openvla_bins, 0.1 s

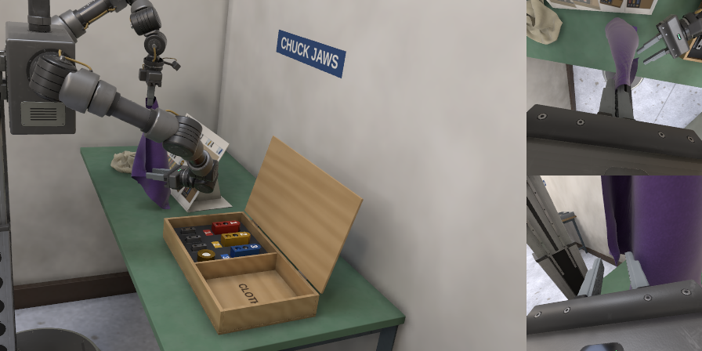R -394 -7 1924, -95 -11 30, 32 -35 88, 35. L -400 -261 1903, -18 89 42, 33 46 -83, 2. Base. Camera 880, 12 -93 -35

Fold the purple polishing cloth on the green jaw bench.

122 128 130 128 128 128 81 128 128 128 128 128 128 1 128 128 128
